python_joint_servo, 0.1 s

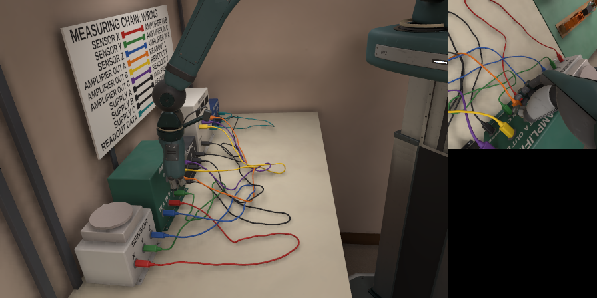R joints 24 72 74 27 -87, 573 -265 117, -18 -58 -80, 43 68 -59, 8, tips 15 36 123, 24 60 125, 6 59 124. Torso joints 849. Base. Camera 751 503 567, -34 -83 -44, -91 41 -9
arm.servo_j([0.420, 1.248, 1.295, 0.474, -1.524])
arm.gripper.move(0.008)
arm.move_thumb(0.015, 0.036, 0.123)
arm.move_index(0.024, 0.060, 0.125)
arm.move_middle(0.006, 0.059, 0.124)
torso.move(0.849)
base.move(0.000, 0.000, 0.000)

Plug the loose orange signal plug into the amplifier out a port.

arm.servo_j([0.421, 1.257, 1.275, 0.484, -1.525])
arm.gripper.move(0.000)
arm.move_thumb(0.017, 0.058, 0.114)
arm.move_index(0.022, 0.050, 0.122)
arm.move_middle(0.005, 0.047, 0.118)
base.move(0.000, 0.000, -0.001)
